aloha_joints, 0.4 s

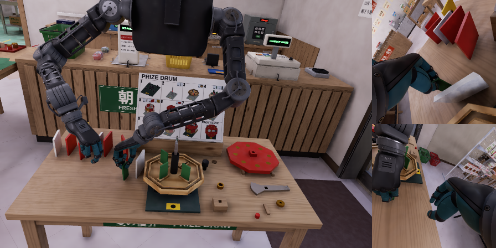R joints 13 52 -31 104 68 -54 -29, 478 -248 972, -1 0 -100, 60 80 -1, 21, tips 15 29 124, 23 64 125, 6 65 125, -10 40 66. L joints 43 10 -89 79 57 -38 -38, 379 -150 863, 21 -4 -98, 20 98 0, 1, tips 15 -38 124, 25 -53 126, 7 -56 125, -10 -40 63. Torso joints 528. Base. Camera 1208 -11 1516, -88 9 -47, 5 99 10
[0.759, 0.174, -1.556, 1.378, 0.994, -0.664, -0.657, 0.01, 0.015, -0.038, 0.124, 0.025, -0.053, 0.126, 0.007, -0.056, 0.125, -0.010, -0.040, 0.063, 0.234, 0.916, -0.545, 1.824, 1.192, -0.945, -0.505, 0.22, 0.015, 0.029, 0.124, 0.023, 0.064, 0.125, 0.006, 0.065, 0.125, -0.010, 0.040, 0.066, 0.528, 0.000, 0.000, 0.000]

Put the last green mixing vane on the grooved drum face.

[0.788, 0.202, -1.553, 1.460, 0.975, -0.704, -0.597, 0.00, 0.017, -0.053, 0.119, 0.022, -0.045, 0.123, 0.005, -0.049, 0.122, -0.010, -0.040, 0.059, 0.234, 0.915, -0.545, 1.823, 1.191, -0.945, -0.506, 0.22, 0.015, 0.029, 0.124, 0.023, 0.064, 0.125, 0.006, 0.065, 0.125, -0.010, 0.040, 0.066, 0.529, 0.000, 0.000, 0.000]
